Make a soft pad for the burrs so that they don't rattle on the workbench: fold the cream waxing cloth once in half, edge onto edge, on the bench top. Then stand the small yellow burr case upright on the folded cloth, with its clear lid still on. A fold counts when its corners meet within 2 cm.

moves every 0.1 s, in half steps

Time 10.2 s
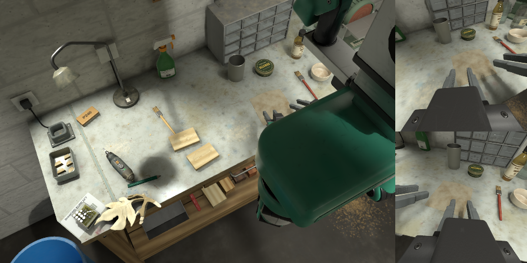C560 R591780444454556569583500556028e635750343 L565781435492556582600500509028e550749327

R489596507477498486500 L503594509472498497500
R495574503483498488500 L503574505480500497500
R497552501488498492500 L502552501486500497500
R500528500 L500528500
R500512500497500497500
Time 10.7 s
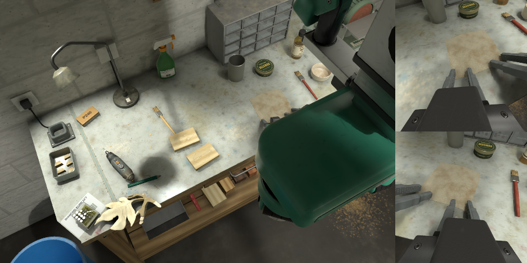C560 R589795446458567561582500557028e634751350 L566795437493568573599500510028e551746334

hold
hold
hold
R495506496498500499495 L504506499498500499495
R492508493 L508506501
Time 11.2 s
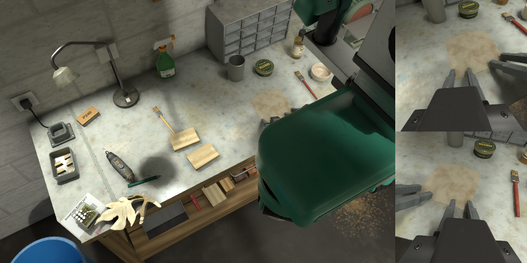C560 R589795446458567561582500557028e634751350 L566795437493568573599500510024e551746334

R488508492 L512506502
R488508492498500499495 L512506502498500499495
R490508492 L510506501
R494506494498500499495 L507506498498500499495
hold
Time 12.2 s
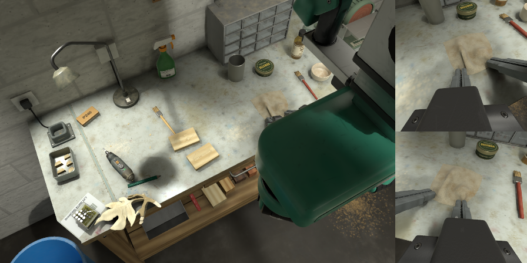C560 R587795445459568561582500557002e634751350 L568795438493567574599500510002e553746335

hold
hold
R501508496498500499505 L501506496498500499505
R502504494 L501502496500500500500
R503484491501500503500 L503484492506500502500
R504460487506500506500 L504460487514500503500
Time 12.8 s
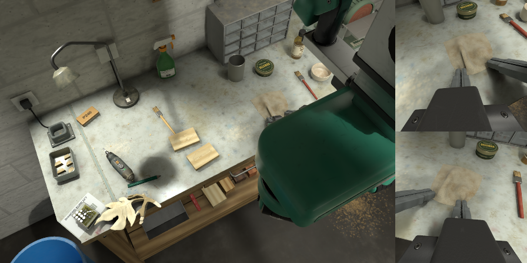C560 R587795444458567561582500557002e634751350 L568795437492567573599500511002e553746335

R504434487513500511500 L505434485520500503500
R504426487515500511500 L503426486523500501500
R503446491512500508500 L502446488516500501500
L502472494510500501500
R500492500
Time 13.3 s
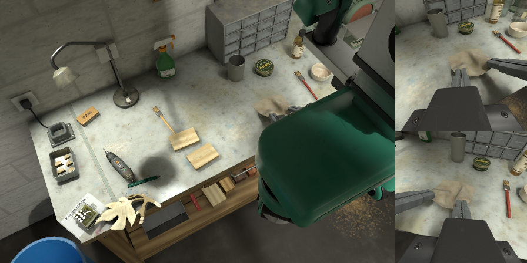C560 R588783442454560566582500557002e636750344 L569783435492558581599500510002e551748328

hold
L500500500
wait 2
R503478492506500502500 L503476492508500501500
R506454483511500506500 L506452483518500502500
R508432475514500509500 L509430473525500502500
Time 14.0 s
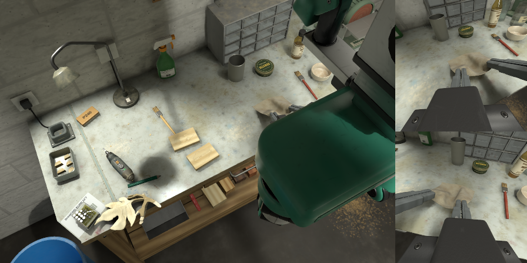C560 R589780441454557568582500557002e636750342 L569780434491554584599500510002e551749326

R511420474515500511500 L509420473528500503500
R507414479517498512500 L508412477530500504500
R504416487519498513500 L504414487528500503500
R496440511 L496440511516500501500
R485470537509500505500 L487472540502500501500
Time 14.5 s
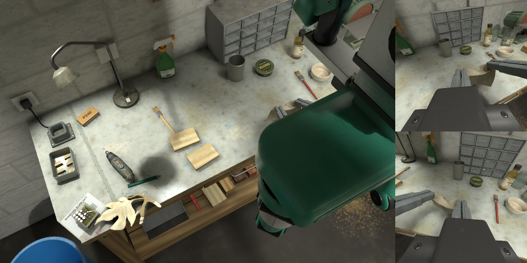C560 R590763437449545573582500557002e638748335 L570763430491537592599500510002e549750320

R478502558502500501500 L479506563490500499500
R475524568498500499500 L474526571484500499500
R474536571495500496500 L473536573480500497500
R473538573493500496500 L471540573477500499500
R474540571492500493500 L474542571473500497500
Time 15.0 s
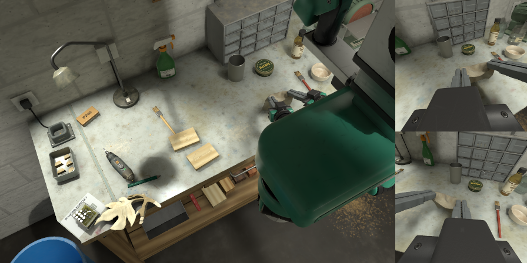C560 R585766450449545573582500557002e634751349 L566766443491545589599500510002e551747333

R475544570488500492500 L475544570472500497500
R475548568486500491500 L476548566472500497500
R476552566486500491500 L476550564472500497500
R480554559486502491500 L478552558475500498500
R483552551487502489500 L480550552480500497500
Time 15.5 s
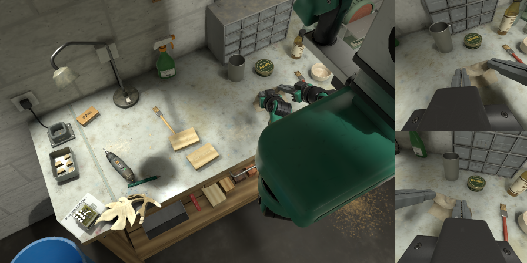C560 R579777466452555568582500557002e628750367 L560778459492564577599500511002e552737352

R489536534490500492500 L487536533485500499500
hold
hold
R501500498498500499500
hold
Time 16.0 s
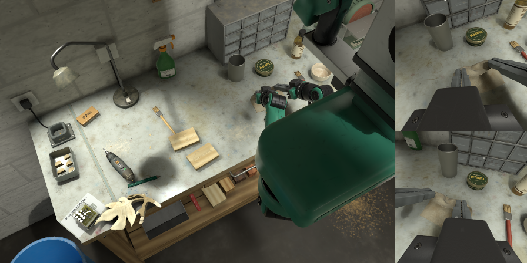C560 R578782470454560566582500557002e626748372 L558782463492568573599500511002e552732359

R498500499
hold
hold
hold
R512506483500504500500 L512508483500504500500
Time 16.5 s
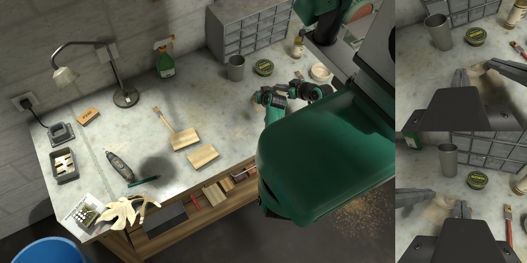C560 R578782470454560565582500557002e626748373 L558782463492568573599500511002e552732359

R520512465498508499500 L522516467500508500500
R527526450495508496500 L527530452500508500500
R524536449493506496500 L523538451500506500500
R518548458492504493500 L515546461
R511554468490502492500 L510550472
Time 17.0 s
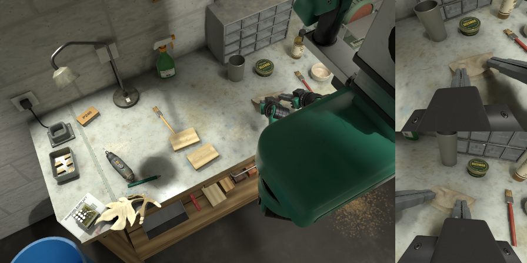C560 R582788461459564565585500553002e629750364 L562788455495568573600500506002e553738351

R506550483489500494500 L505546485
R503540492491500495500 L503536492
R501522498 L501522498
hold
hold
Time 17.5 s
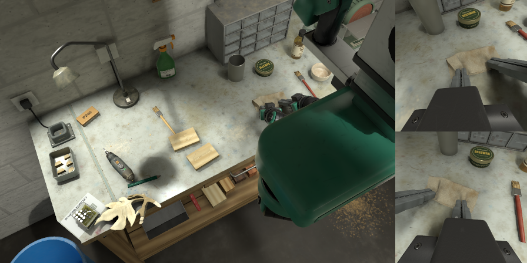C560 R583795459461568562585500553002e629750364 L563795453495568573600500506002e553738350

hold
R506502502500500500526 L492502497500500500526
R513502504 L487502496
R517502506 L483502494
R518502504 L485502495
hold
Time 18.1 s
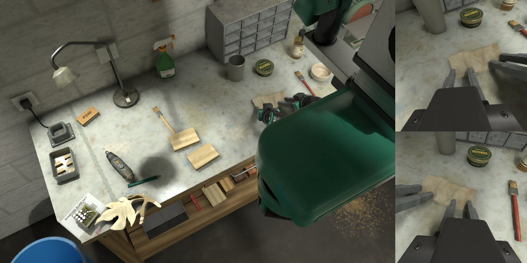C560 R585795460461568562585500553028e629750364 L561795452495568573600500506028e552739349

R504498499500500500500 L494500498
R504480499505500504500 L497488497
R510456501511500506500 L497472497
R532436500520502511500 L493452496502500501500
R558430498525502515500 L487440494504500499500
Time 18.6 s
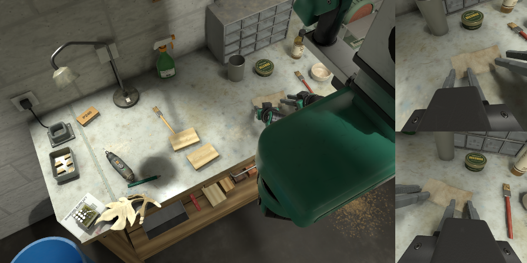C560 R587789460459563566585500553028e630751361 L560791452495568573600500506028e551740347

R582436494528504516500 L473436485510498501500
R597440495530504518500 L461440477515496501500
R603446495530506517500 L451442471518494502500
R605448495530506517500 L448444468519494500500
R601450494528506516500 L449446468518494502500
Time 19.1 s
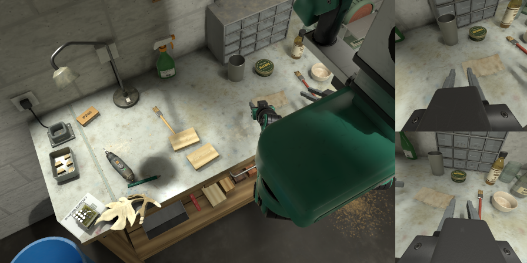C560 R607776459454543578586500551028e632751350 L552778447493561579600500509028e547745338

R590454495527504515500 L456452473518496502500
R563468496518504510500 L472468482512496502500
L485484493
hold
hold
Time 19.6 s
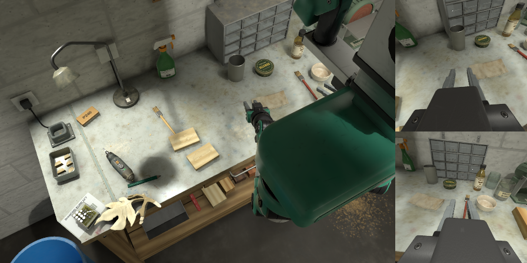C560 R619770458453530583587500549028e631751349 L546772443491554584599500511028e546748332

R500500500
B500501500
B499507500
B497519500
B494533500
B492545499
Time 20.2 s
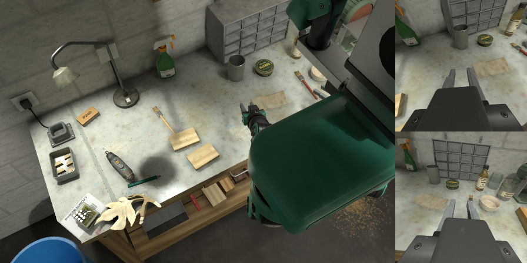C560 R614770454454530583587500549028e625751344 L540772439491554584599500511028e540747328

B491554499
B490560499
B489564499
B489564499
B490560500
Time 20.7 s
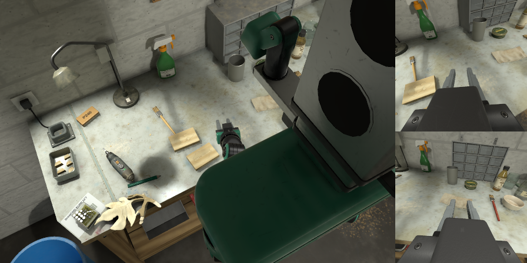C560 R589770435454530583588500548028e599751325 L515772420491554584599500511028e514748309

B491553500
B492543499
B494532499
B497519500
hold
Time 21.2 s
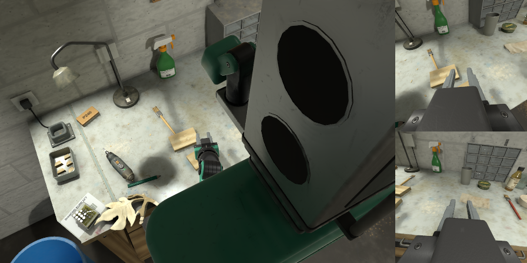C560 R571770422454530584588500548028e582751313 L498772408491554584599500510028e497748297

hold
L502500501
hold
hold
hold
L475502485500494500540
